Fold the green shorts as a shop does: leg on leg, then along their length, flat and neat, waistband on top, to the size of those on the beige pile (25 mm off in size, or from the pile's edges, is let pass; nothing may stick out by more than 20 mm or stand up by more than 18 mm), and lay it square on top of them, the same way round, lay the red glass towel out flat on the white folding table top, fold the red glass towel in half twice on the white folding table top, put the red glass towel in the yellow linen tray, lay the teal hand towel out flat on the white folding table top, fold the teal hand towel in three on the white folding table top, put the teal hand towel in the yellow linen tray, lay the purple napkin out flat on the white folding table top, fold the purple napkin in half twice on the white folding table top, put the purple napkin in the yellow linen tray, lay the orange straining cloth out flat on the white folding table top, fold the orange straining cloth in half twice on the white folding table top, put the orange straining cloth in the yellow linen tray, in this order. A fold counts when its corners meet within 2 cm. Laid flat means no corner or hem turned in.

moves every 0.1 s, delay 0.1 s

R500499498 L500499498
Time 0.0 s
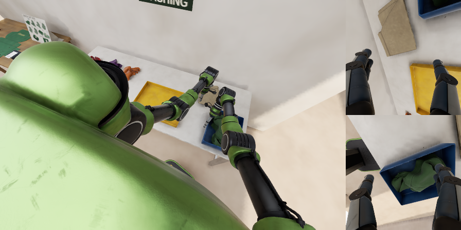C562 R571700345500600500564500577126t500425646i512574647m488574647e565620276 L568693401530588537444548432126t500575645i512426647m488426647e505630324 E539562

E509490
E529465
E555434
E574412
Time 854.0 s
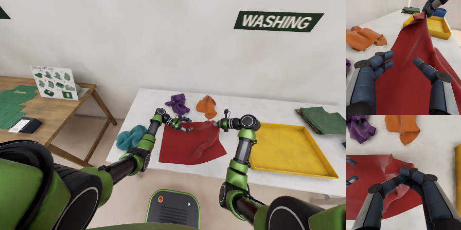C552 R575667361499584554600501500000t500500640i512501643m488501643e564655257 L529683370591536518519500402040t500529646i512472647m488472647e457646296 E508552

R487469499512491500500 L467484493500492501500
R487468499512491501500 L468484492500492500500
R487467498511492501500 L469484492501493500500
R487467499510493502500 L470485492501494499500
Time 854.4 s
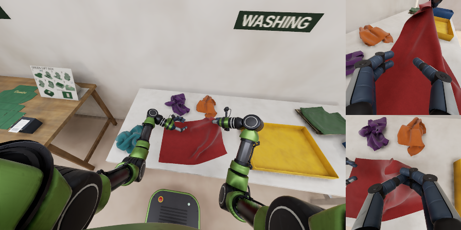C552 R570656361493575565599500511000t500500640i512501643m488501643e563655256 L518678368589537527529500404040t500529646i512472647m488472647e451651285 E508552

R487466499510494502500 L469486492501494499500
R486466499509494502500 L469487493500494498500
R486466499509494502500 L470488492501494498500
R486466499508494502500 L471488492501495498500
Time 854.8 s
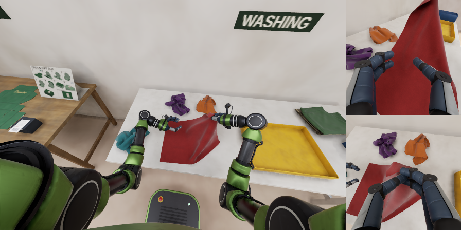C552 R565644361486567573598501518000t500500640i512501643m488501643e564655257 L507673366587536533536500407040t500529646i512472647m488472647e448654278 E508552

R487467499508494502500 L472489492501495498500
R487467500508494502500 L472489493501495498500
R488467500509494503500 L473489492501494499500
R488466500509494503500 L474488492501494499500
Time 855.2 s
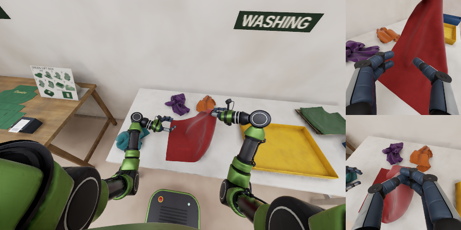C552 R560632361479559578597501526000t500500640i512501643m488501643e565654260 L497669364585534539542500409040t500529646i512472647m488472647e445656272 E508552

R488466499509495503500 L476488492500494499500
R488466499508495502500 L478489493500495498500
R488466500508495502500 L479490493501495498500
R488466500508494502500 L480490493501495498500
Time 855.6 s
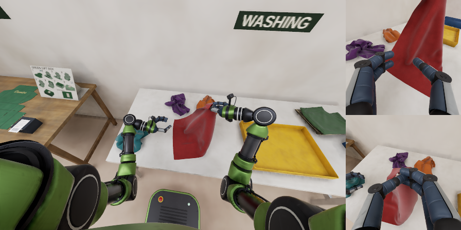C552 R556620362472550582595501532000t500500640i512501643m488501643e566653263 L488666362583533545548500412040t500529646i512472647m488472647e444657266 E508552

R488466500509494502500 L482490493501494499500
R488466500508495503500 L484490493501495499500
R488466500507495503500 L485491493501496498500
R488466500506496503500 L486491493501497498500
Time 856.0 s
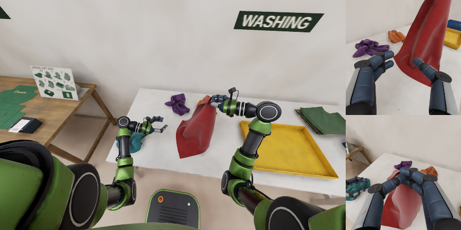C552 R552608362466542584593500538000t500500640i512501643m488501643e568651268 L482662359580531551554500416040t500529646i512472647m488472647e444657262 E508552

R487466500506496503500 L486491493501497498500
R487466500506496503500 L486492493502497498500
R488466500506496503500 L486492493502497498500
R488466500507496503500 L487492493502497498500
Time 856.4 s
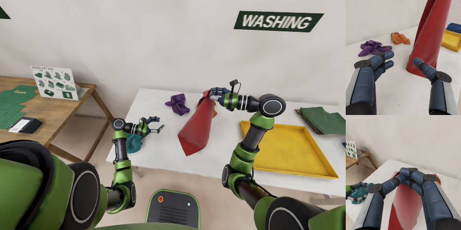C552 R547597363460535585591500542000t500500640i512501643m488501643e569648275 L477660357579528554557500418040t500529646i512472647m488472647e444658259 E508552

R488466500507496503500 L488491493502497498500
R488466500506496503500 L489492493501497498500
R489466500506496503500 L489493494501497498500
R490465501506496504500 L490493495501497498500
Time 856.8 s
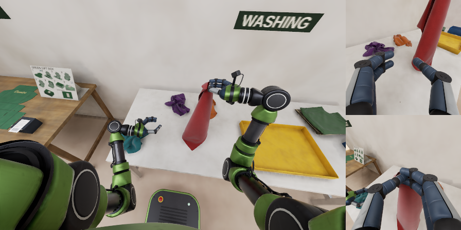C552 R543585363455527585588500547000t500500640i512501643m488501643e570645281 L473657355578525558560500420040t500529646i512472647m488472647e444658256 E508552

R490465501506496504500 L492492495502497498500
R490465500506496503500 L494492496502497498500
R489465500506496503500 L496492496502497498500
R490464500506497503500 L497493497501497498500
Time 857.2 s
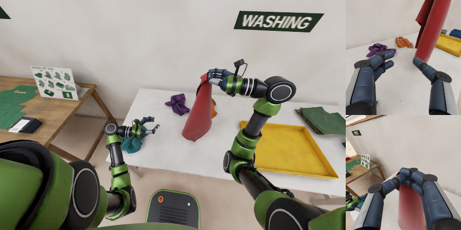C552 R539572364450519584586500551000t500500640i512501643m488501643e572640288 L470654354576522561563500422040t500529646i512472647m488472647e445658254 E508552

R490464500506497503500 L498492498
R492464499506498503500 L499492499501499499500
R492465500506498504500 L500492499
R493465500505498504500 L500492499502500499500
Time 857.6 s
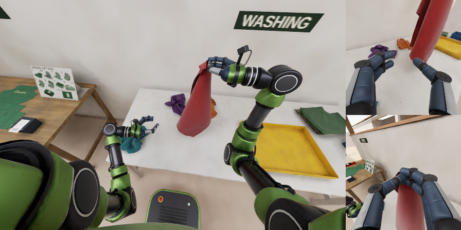C552 R536560364447511584584500554000t500501640i512501643m488501643e572634295 L469652354575521563564500423040t500529646i512472647m488472647e445658253 E508552

R493465501505499503500 L500492499
R494465501505499503500 L500492499501500498500
R500501498500500500500 L500500499500500500500
hold
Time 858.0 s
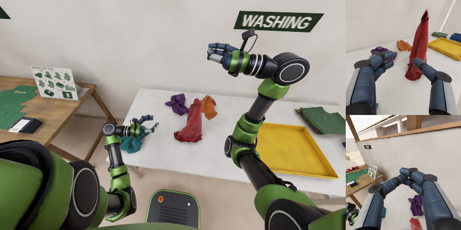C552 R534548365445505583583500555000t500501640i512501643m488501643e573628302 L469649354575519563564500423040t500529646i512472647m488472647e445658253 E508552

hold
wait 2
R500499499
hold
hold
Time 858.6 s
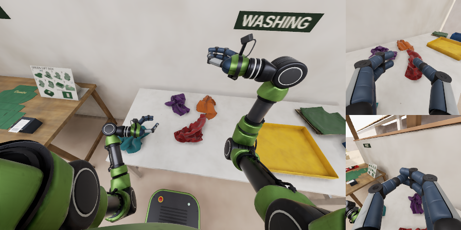C552 R534553364445507583584500555000t500501640i512501643m488501643e573630300 L469650354575520563564500423040t500529646i512472647m488472647e445658253 E508552

hold
R505507496 L504500499499501501500
R511515493499501500500t500513492i500487493m500488493 L509502500498501503500t500502500i500498500m500498500
R520527489499502499500t500501500i500497499m500498499 L517504501496502506500
R526535485499502499500t500489505i500509503m500509503 L523506501495503508500t500503500i500497500m500497500
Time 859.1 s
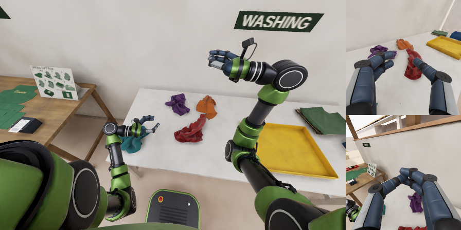C553 R537556363446507584584501554000t500501640i512501644m488501643e573632298 L471651354575522562564500423041t500530646i512471647m488471647e445658253 E508552

R529542484499502499500t500485505i500512502m500513503 L526507502494504508500
R529544484498502499500t500487505i500509502m500509503 L526509502494504508500t500502500i500498500m500498500
R527544485498503499500t500488503i500510501m500510501 L526510503493503509500
R526545485t500494501i500505501m500505501 L526511503493503509500t500502500i500497500m500498500
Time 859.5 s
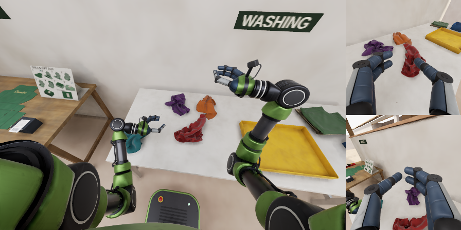C552 R547570358448509585585500552007t500487645i512511646m488512646e575641286 L480654355575534557560501420046t500532646i512469647m488469647e445658255 E508552

R525545484498502499500t500494500i500507500m500507500 L526511503494504509500m500498500
R524545484498502498500i500504500m500504500 L526512503494504509500t500503500i500497500m500497500
R523546485498503498500t500495500i500506500m500506500 L526512504494504509500
R522547485i500504500m500504500 L526513505493504509500t500503500i500498500m500497500
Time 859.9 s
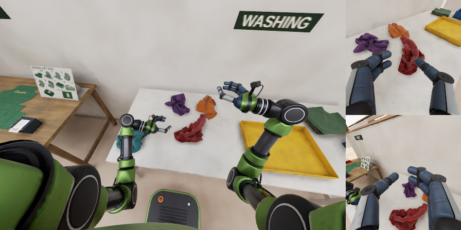C552 R556586353451512586587500549020t500481645i512518646m488518647e574649271 L489659357573546551556501417051t500535646i512466647m488467647e445658259 E508552

R521548486498503499500t500495500i500505500m500505500 L526514505493503509500
R520548486498503499500t500496500i500504500 L526514504494503509500i500498500m500498500
R520548486497504499500m500503500 L527516504495503509500
R519549485497504498500t500497500i500503500m500503500 L527516504495503508500t500502500i500498500m500498500
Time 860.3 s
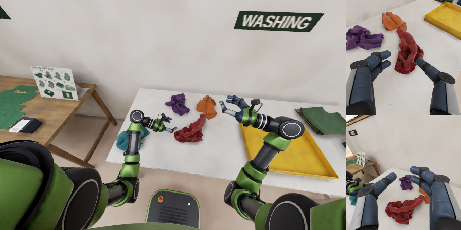C552 R563604349454514588589500546030t500476645i512523647m488523647e570654257 L499664358569558543553500415055t500537646i512465647m488465647e446657265 E508552

R518549485497504498500 L527517505495503508500
R517550486497504498500t500498500i500502500m500502500 L526517505495502508500i500498500
R516550486497504499500 L526519506495502509500
R515550486497504499500t500499500i500502500m500502500 L527520506495502509500t500501500m500499500
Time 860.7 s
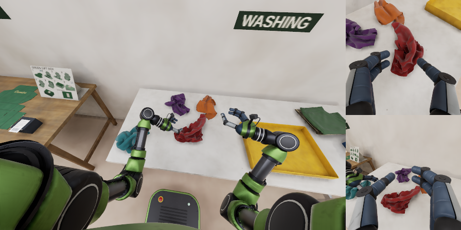C552 R570621344459517589591500542035t500473645i512525647m488525647e564657246 L508671360564567537550500414058t500538646i512463647m488463647e449656271 E508552

R515550486497504499500t500499500i500501500m500501500 L527521506495503509500
R514550487497504498500t500498500i500502500m500502500 L527521505495503508500t500502500i500498500m500498500
R513551487497504498500i500501500m500501500 L527522505496502508500
R512550488497504498500i500501500m500501500 L526522506496502508500t500501500
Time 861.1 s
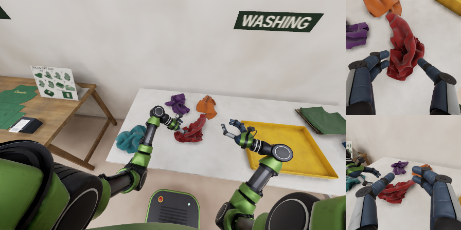C552 R576639340463521591593500538038t500472645i512527647m488527647e558658238 L518679363557576531547500412060t500539646i512462647m488462647e453654278 E508552

R509543490497503499500i500501500m500501500 L521519505496502507500
R506533492497502499500 L516514504497502505500
R503519495 L509508502498501503500
L504504500
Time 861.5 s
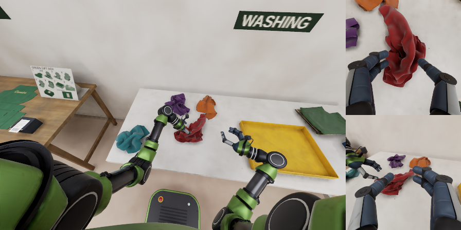C552 R579654337466524591594500535039t500471645i512528647m488528647e553658233 L525685364552581526545500411061t500540646i512461647m488461647e458651284 E508552

hold
hold
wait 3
L499500501
hold
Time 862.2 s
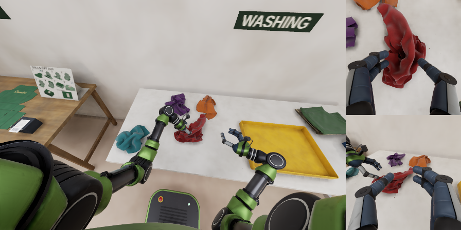C552 R579655336467525591594500534040t500471645i512528647m488528647e553658233 L525686364551582526545500411061t500540646i512461647m488461647e459651285 E508552

hold
hold
hold
L502503498500501501500
L504507496500503502500t500499500i500501500m500501500
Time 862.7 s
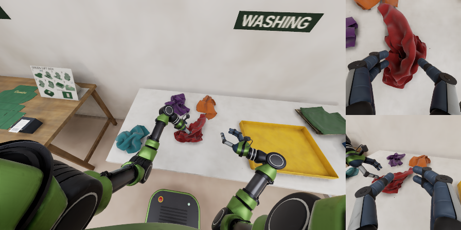C552 R579655336467525591594500534040t500471646i512528647m488528647e553658233 L525686365551582526545500411061t500540646i512461647m488461647e459650285 E508552

L507511494499505503500
L508515493499506504500
L509518493498507504500t500495499i500504499m500504499
L509518493498507504500t500499500i500501500m500501500
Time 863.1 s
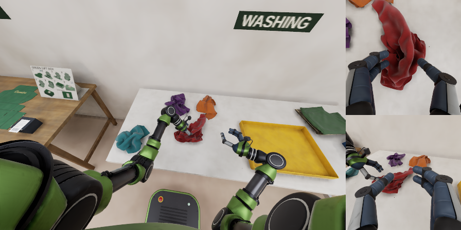C552 R579655337467525591594500534040t500471645i512528647m488528647e553658233 L528690364550584523541500409060t500539646i512462647m488462647e460650287 E508552

L508514494499506504500
L506511495499505503500
L504506496
hold
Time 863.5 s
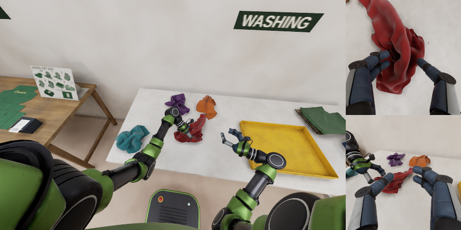C552 R579655336467525591594500534040t500471646i512528647m488528647e553658233 L530696361547586517534500406058t500538646i512463647m488463647e463648289 E508552

hold
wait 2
L499501500
L500503500i500501500
L500505500
